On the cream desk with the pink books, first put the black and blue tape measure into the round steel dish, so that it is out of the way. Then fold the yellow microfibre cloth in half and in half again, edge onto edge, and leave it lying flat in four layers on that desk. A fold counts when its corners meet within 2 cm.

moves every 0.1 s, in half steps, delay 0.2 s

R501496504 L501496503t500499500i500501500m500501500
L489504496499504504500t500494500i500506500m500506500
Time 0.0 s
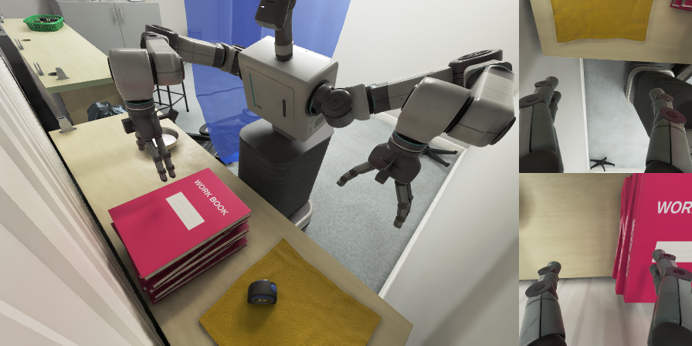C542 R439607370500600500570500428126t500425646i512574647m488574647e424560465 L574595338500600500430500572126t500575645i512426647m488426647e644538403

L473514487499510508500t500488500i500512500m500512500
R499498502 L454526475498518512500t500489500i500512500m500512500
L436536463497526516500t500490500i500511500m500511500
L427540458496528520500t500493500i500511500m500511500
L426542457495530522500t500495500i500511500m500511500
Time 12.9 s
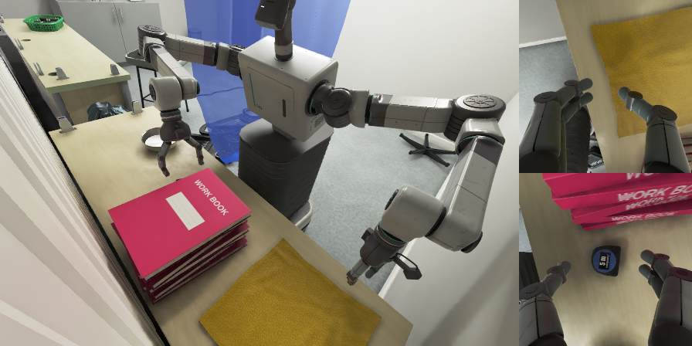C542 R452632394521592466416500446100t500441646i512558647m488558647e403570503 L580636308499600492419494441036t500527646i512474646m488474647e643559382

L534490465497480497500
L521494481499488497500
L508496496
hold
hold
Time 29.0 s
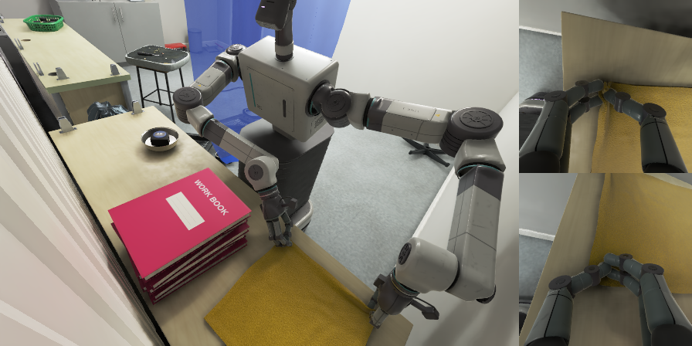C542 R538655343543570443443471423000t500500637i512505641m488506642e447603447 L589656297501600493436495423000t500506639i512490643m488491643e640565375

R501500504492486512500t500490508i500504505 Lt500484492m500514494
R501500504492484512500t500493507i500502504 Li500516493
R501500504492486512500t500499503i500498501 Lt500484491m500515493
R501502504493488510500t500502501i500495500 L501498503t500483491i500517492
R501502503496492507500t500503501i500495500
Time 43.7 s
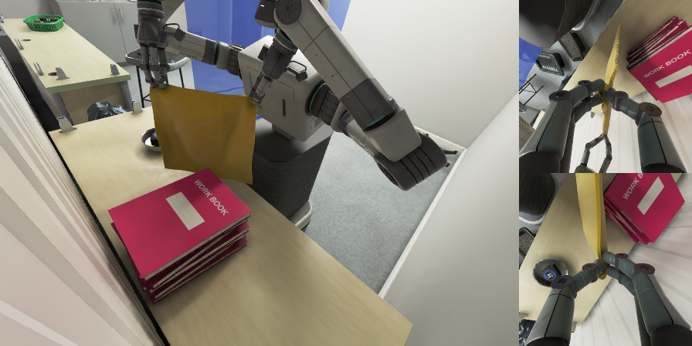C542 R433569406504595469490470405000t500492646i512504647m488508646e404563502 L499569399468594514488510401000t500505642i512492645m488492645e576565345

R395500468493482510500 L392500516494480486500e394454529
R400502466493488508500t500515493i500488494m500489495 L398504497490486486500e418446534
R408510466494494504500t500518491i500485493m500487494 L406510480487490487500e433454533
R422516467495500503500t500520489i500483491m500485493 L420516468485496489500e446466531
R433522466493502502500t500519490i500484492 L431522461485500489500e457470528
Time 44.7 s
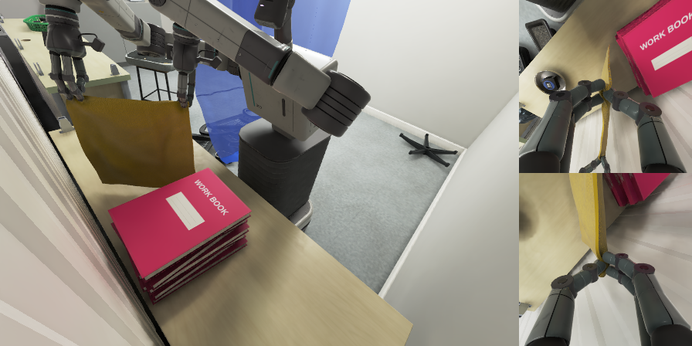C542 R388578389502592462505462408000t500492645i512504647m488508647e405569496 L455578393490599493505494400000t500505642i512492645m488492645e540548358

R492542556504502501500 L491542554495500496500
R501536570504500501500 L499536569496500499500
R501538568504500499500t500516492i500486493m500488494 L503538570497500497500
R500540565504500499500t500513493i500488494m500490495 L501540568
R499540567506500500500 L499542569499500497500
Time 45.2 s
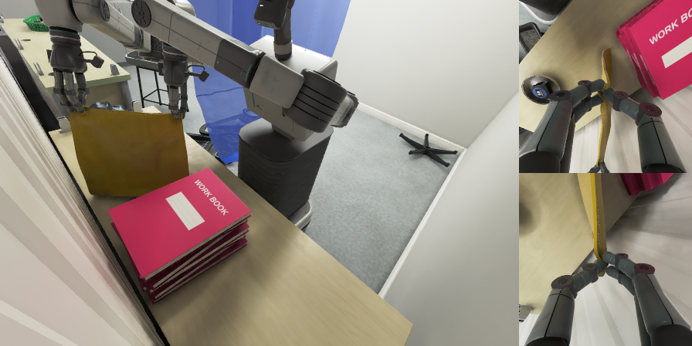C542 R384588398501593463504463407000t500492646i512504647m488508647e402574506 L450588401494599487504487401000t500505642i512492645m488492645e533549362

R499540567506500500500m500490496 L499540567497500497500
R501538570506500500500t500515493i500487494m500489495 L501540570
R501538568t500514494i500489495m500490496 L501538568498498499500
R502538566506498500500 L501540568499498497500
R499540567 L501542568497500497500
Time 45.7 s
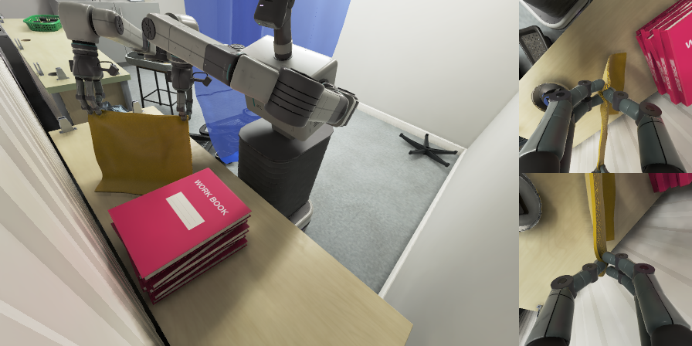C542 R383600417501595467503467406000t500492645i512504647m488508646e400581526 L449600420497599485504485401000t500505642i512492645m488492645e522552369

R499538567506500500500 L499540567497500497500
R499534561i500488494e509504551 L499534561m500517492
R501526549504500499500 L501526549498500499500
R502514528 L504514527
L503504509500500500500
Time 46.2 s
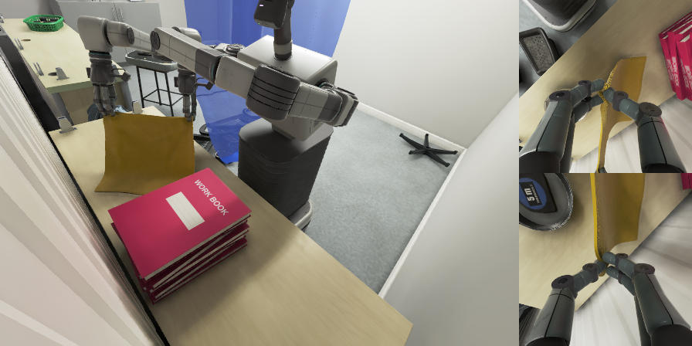C542 R382611434501596471504471404000t500492646i512504647m488508647e403584542 L449611436499598482504482402000t500505642i512492645m488492645e512555378

hold
hold
L504496501
R504496501
hold
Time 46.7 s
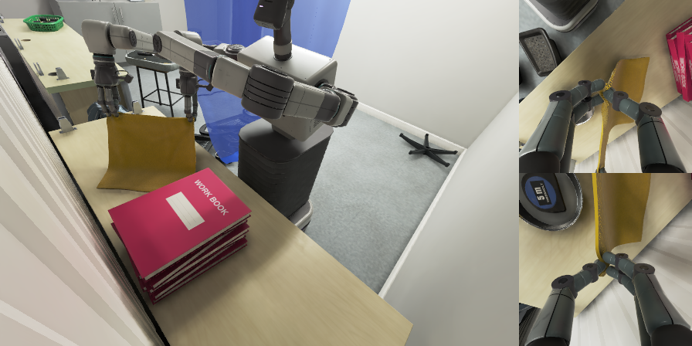C542 R382612436501596472504472404000t500492646i512504647m488508647e403584543 L449613439500598482504482402000t500505642i512492645m488492645e511555379

L506496500
hold
hold
R502496501
hold
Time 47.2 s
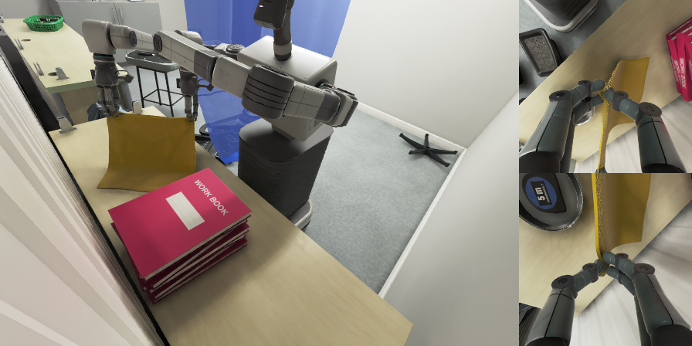C542 R382612436501596472504472404000t500492646i512504647m488508647e403584543 L449612439500598482504482402000t500505642i512492645m488492645e511555379

hold
hold
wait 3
R508518488506500500500 L510520489
R515540473515500500500 L516542476
R520558458516498501500 L520558462497498501500
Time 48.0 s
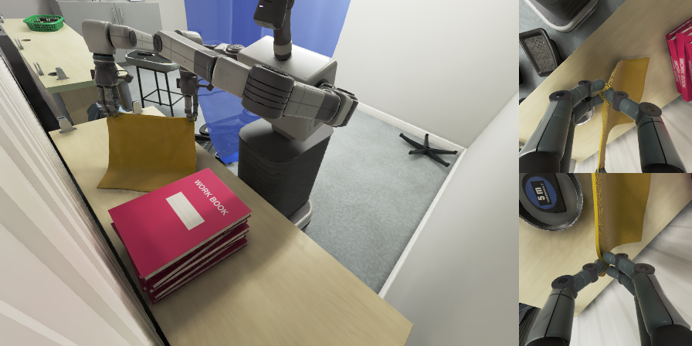C542 R382613436501596472504472404000t500492646i512504647m488508647e403584542 L449613439499598482504482402000t500505642i512492645m488492645e512555378

R521558448516498501500 L520558456
R516554442512500502500 L518552451
R512542437506500502500 L512544449496500499500
R509534433 L507536446494500498500
R506532435e501508433 L506534447494500498500
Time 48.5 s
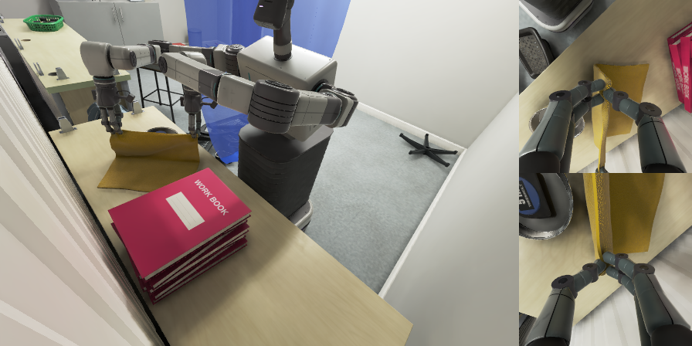C542 R386627424501599485504485401000t500492646i512504647m488508646e400589525 L453627428499598480505480402000t500505642i512492645m488492645e517561370

R504534440 L504534449
R504534447 L506534456496500499500
R505534459 L506532462
R505532466 L505532470
R502532473 L504532474497498501500
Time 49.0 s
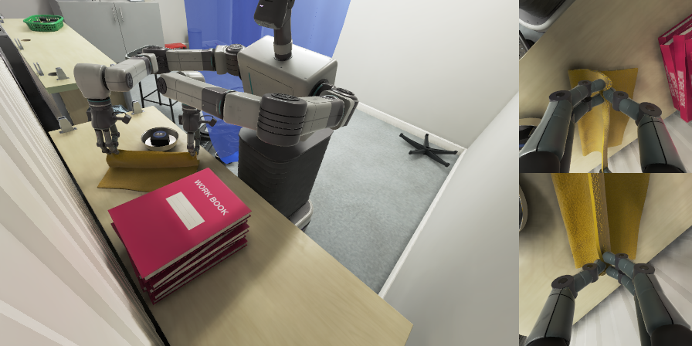C542 R387637409501599485505485401000t500492646i512504647m488508646e401591512 L454637415501597476504476403000t500505642i512492645m488492645e521565365

R504534476 L504532476e501510496
R504534476 L503534478496500499500
R503536478502500501500 L503534478
R502534480 L505534478
R504530482 L504530480
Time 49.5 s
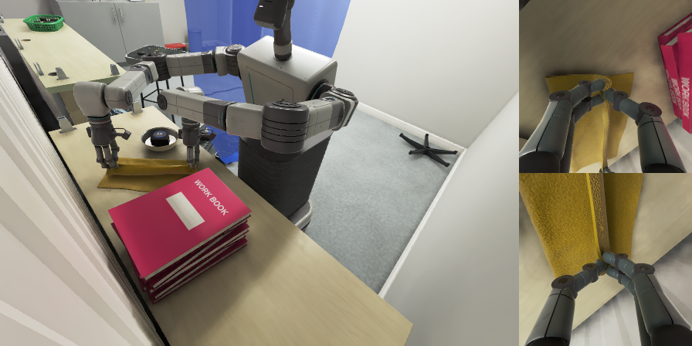C542 R387646402501599485505485401000t500492646i512504647m488508646e402595507 L454645409501597475505475403000t500505642i512492645m488492645e522567363

R504518489 L504518489
hold
L502498501
hold
L502498501498500499500
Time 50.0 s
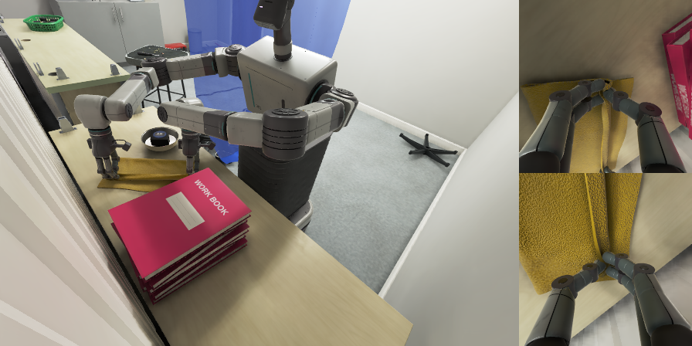C542 R387652398501599486505486401000t500492646i512504647m488508646e403597503 L454652405502597474504474403000t500505642i512492645m488492645e523570362

hold
R503496499
L504496499
R504496499
R504496499
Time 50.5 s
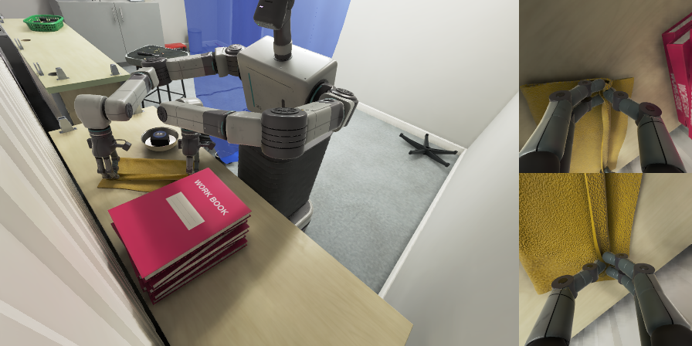C542 R387652398501599486505486401000t500492646i512504647m488508646e403597503 L454652405502596473504473404000t500506642i512492645m488492645e522570362

hold
hold
R503496505
R501496509
Rt500507495i500495496m500495497 Lt500488493i500511494m500510495
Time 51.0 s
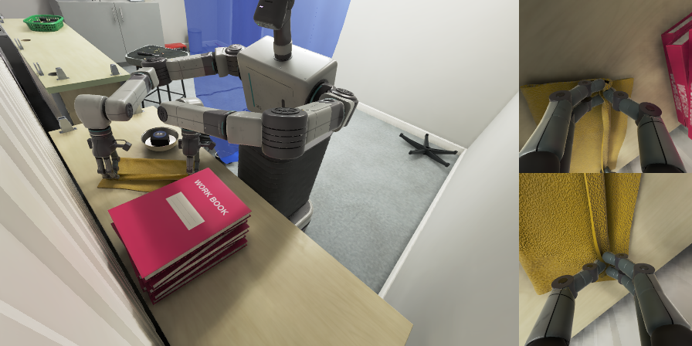C542 R388652398501599486505486401000t500492646i512504647m488508646e403597503 L454652405502596473504473404000t500505642i512492645m488492645e522570362

Rt500496498i500507498m500505499 Lt500503500i500498499m500498500
Rt500488500i500515500m500512500 Lt500514503i500490501m500489502
Rt500487501i500516501m500512501 Lt500516503i500489501m500488502
Rt500490501i500512501m500509501 Lt500515503i500490501m500489501
Rt500496500i500505500 Lt500506502i500495501m500495501
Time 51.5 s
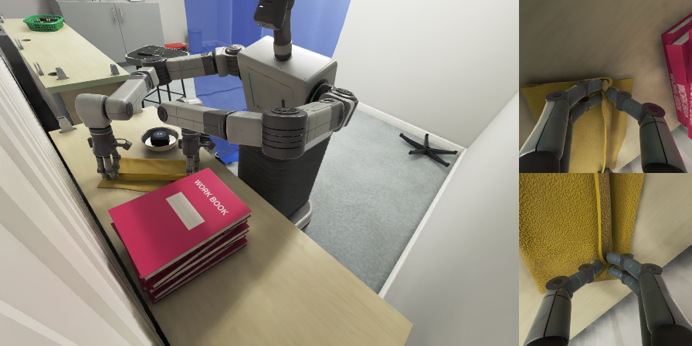C542 R387652399501599486505486401017t500482645i512516647m488517646e403597504 L454652405502596473504473404015t500516644i512484646m488484646e522570362

Ri500501500m500501500 Lt500501500i500499500m500499500
hold
L503496499t500495498i500503499m500504499
R503496497 L501496496t500493498i500505499m500505499
R502496492 L502496492
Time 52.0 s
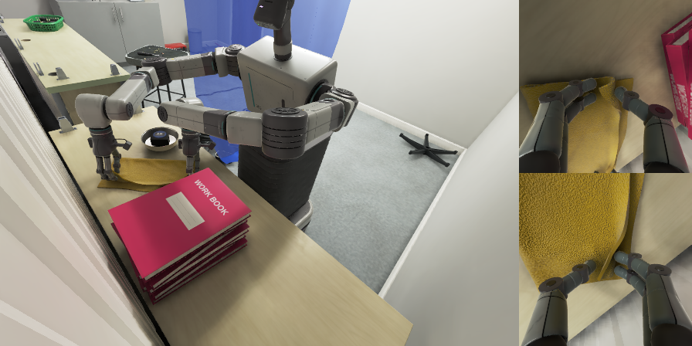C542 R388652399501599486505486401025t500479645i512520647m488520647e403597504 L454651405502596473504473404024t500521645i512480646m488480646e522570362

R503496490t500497500i500503500m500503500 L503496490t500506502i500495501m500495501
R503496490 L504496489t500508502i500494501
R504496487t500498500 L502494486
R503492478e508492469 L503492478
R503486470t500497500i500503500m500503500 L503486470t500502500i500498500m500497500
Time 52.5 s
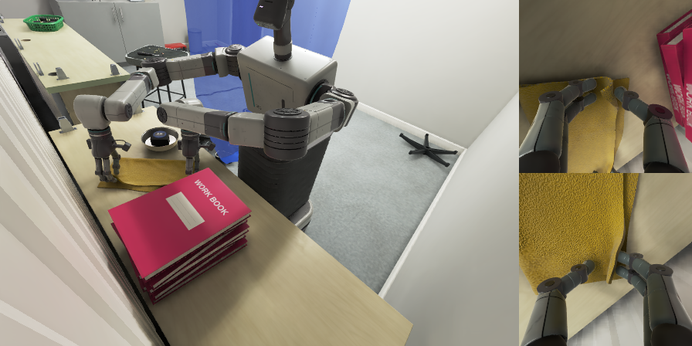C542 R388652397501599486505486401030t500476645i512523647m488523647e403597501 L454651403502596473504473404028t500523646i512478646m488478647e524570361

R503474470m500503500 L504476468501500503500t500503500i500496500m500496500
R505468477 L505468477504500501500t500503500
R502456494 L504462493506500502500
R501456509 L502462507506500502500
R501468511 L501474509
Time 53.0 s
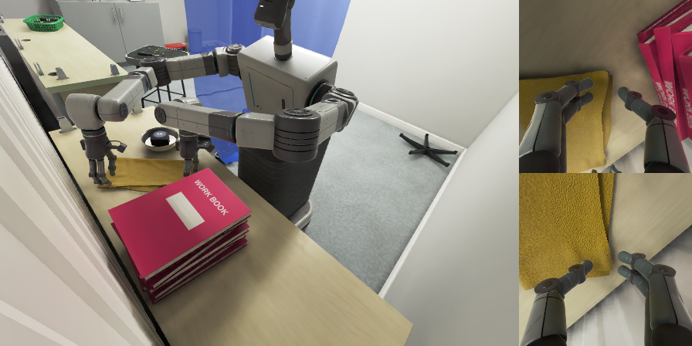C542 R388647391501599486505486401035t500473645i512526647m488526647e405595495 L455646396501597475505475403035t500527646i512474647m488474647e528568358

L501488504502500501500
hold
hold
hold
hold
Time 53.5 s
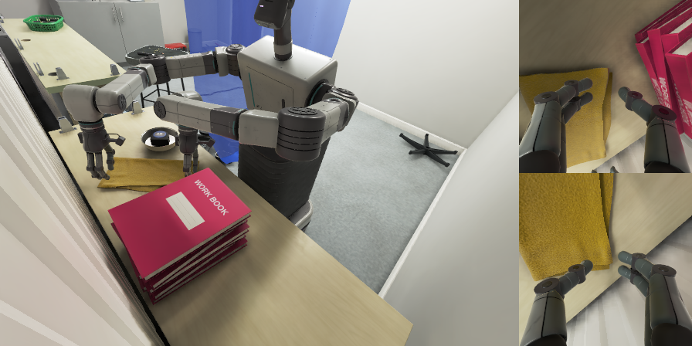C542 R388643392501599486505486401036t500473645i512526647m488526647e404593496 L455642398500597478505478403036t500527646i512474647m488474647e530567358

R503496503
R503496503
R504496501 L500498500
hold
hold
hold
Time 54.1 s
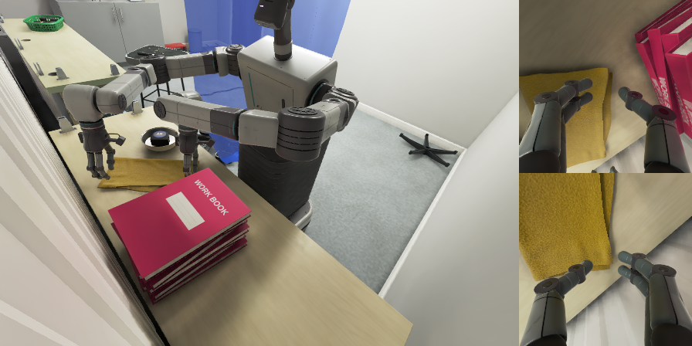C542 R388642392501599486505486401036t500473645i512526647m488526647e404593496 L454642398500597478505478403036t500527646i512474647m488474647e530567358

R501496504499510497500 L504488508499500502500
R498494508501520496500 L506478514497498503500
R497492510502528494500 L508468521497498503500
R497490510504534495500 L511464525499498504500
R494492513504538493500 L518460523499498504500
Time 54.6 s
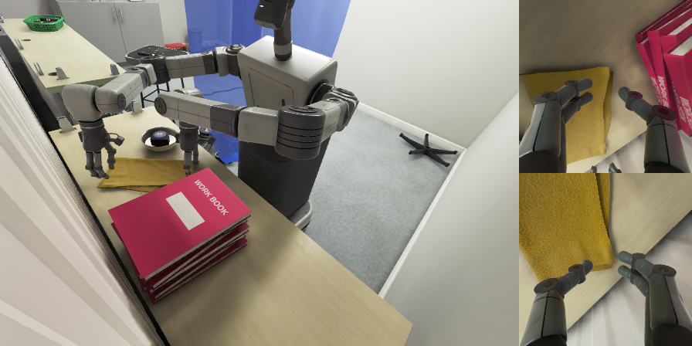C542 R387642393502599486493486401036t500473645i512526647m488526647e404593496 L455639400499597476506476403036t500527646i512474647m488474647e529565358

R494492513504538493500e500494494 L524460518499498504500
R494492513504538493500 L526460517501498504500
R494490511504536493500 L529464514503498505500
R494490511504538493500 L534462511503498505500
R494492513506538494500 L537464510503498505500
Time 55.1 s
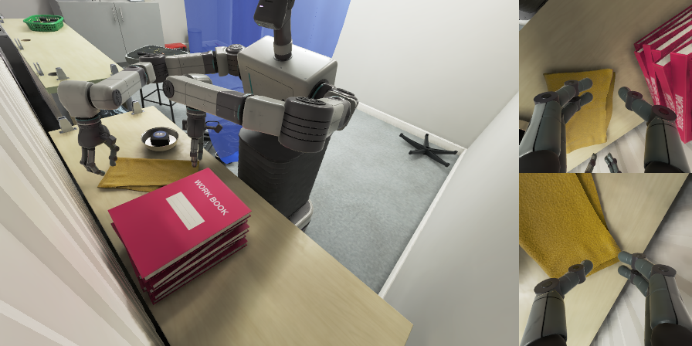C542 R385640396504599489460491409036t500473645i512526647m488526647e404592497 L460630405495597476508477403036t500527646i512474647m488474647e533560357

R496492513506538496500 L537464510503498505500
R496492513506538496500 L538466506503498503500
R494492513506538496500 L539468504503498503500
R494492513506538494500 L541472503503498503500
R494492511506538494500e502492492 L541474503503498505500e538490487
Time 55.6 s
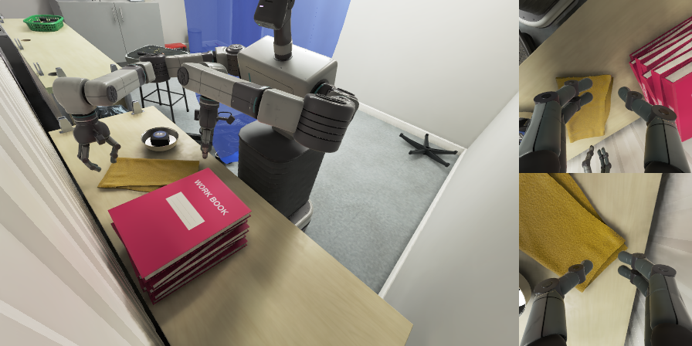C542 R384639399506600492432498427036t500473645i512526647m488526647e404592497 L469622407492597479511479403036t500527646i512474647m488474647e541557354

R494490511506538496500 L539474502503496505500e538492487
R494490513506538496500 L535474501503498503500e533496490
R494490513506538496500 L534478498504498501500e533498490
R494492511506538496500 L530482497501498503500
R494492511508538496500 L530484499501496503500
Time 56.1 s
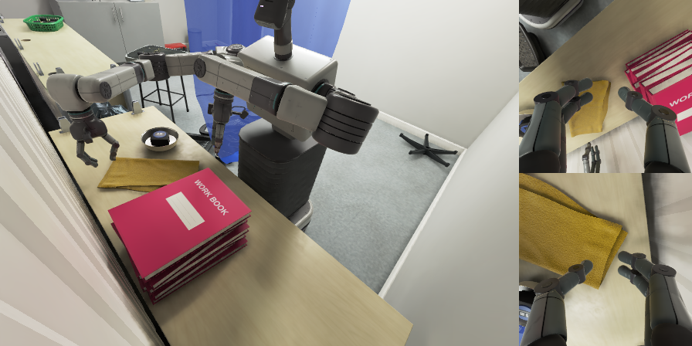C542 R381638402508600495411505454036t500473645i512526647m488526647e404590498 L478616407489598481513482402036t500527646i512474647m488474647e551555351

R496492513508536496500 L525488500
R494490513507536498500 L521490499499498502500
R494492511505530497500 L515492499497498501500
R498494508504522499500 L510494501
R501496504503512499500
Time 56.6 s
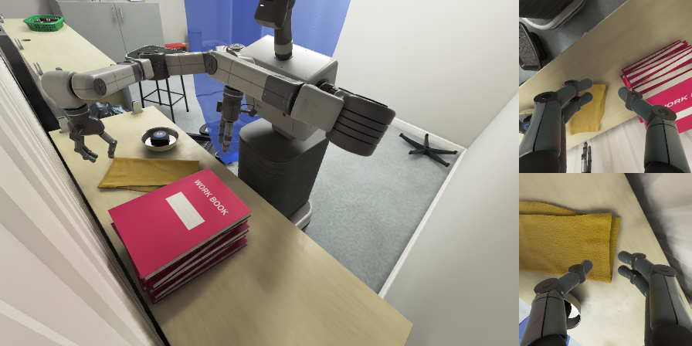C542 R380636405510599498402510485036t500473645i512526647m488526647e404590498 L484613406487597480516483403036t500527646i512474647m488474647e556554350

hold
L503498499
hold
R501500503
R501520504500502500500
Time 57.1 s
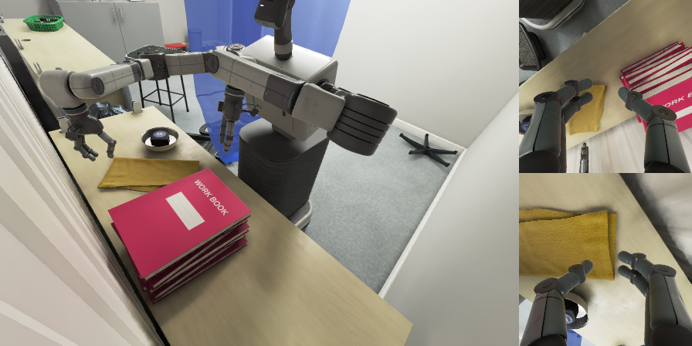C542 R379636405511599498401511490036t500473645i512526647m488526647e404590498 L484613406488597480516482403036t500527646i512474647m488474647e556554350

R499542508501504498500
R501558511501504496500
R501560509501504496500
R503550505
R501538503
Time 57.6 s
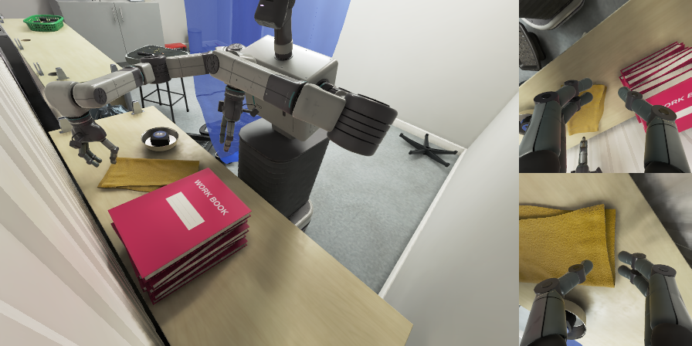C542 R379647406513599499401513493036t500473645i512526647m488526647e404595499 L484613406488597480516482403036t500527646i512474647m488474647e556554350

R501526503
R502520501e501504492
R502510501
hold
Ri500501500
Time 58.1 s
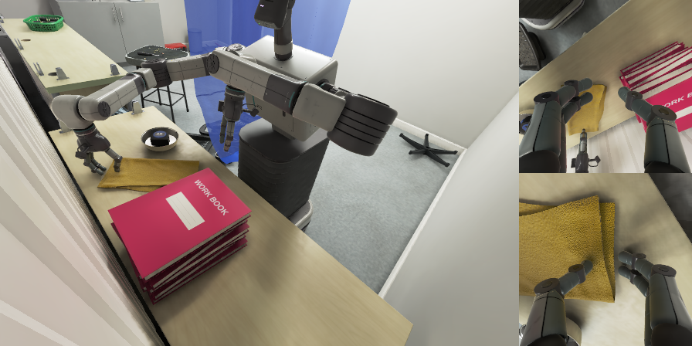C542 R379655407513599499401513493035t500473645i512525647m488525646e404598499 L484613406488597480516482403036t500527646i512474647m488474647e556554350

hold
Rt500503500i500497500m500498500
Rt500505500i500495500m500496500
hold
Rt500505500i500495500m500496500
Rt500505500i500495500m500496500
Rt500505500i500495500m500496501
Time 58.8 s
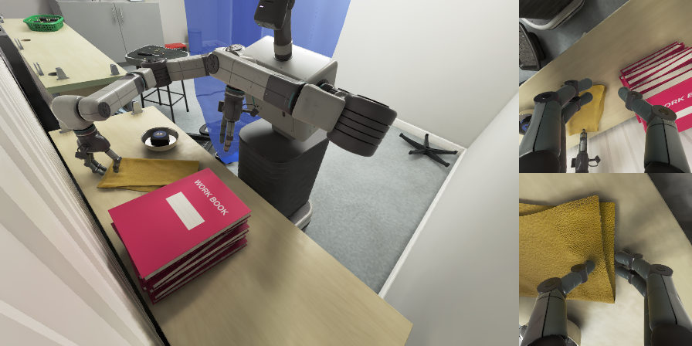C542 R379655407513599499401513493028t500477646i512521647m488522646e404597499 L484613406488597480516482403036t500527646i512474647m488474647e556554350

Rt500505500i500495500m500496501
Rt500506500i500495500m500496500
Rt500506500i500495500m500495500
Rt500506500i500495500m500495500
Rt500506500i500495500m500495500
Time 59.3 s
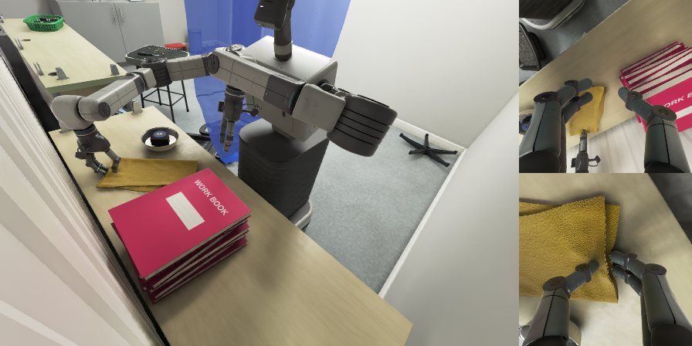C542 R379655407513599499401513493016t500483646i512514647m488517647e404597499 L484613406488597480516482403036t500527646i512474647m488474647e556554350

Rt500507499i500494500m500494500
Rt500507499i500494500m500494500
Rt500502499i500494499m500494499
Ri500493499m500493499
Ri500493499m500494499
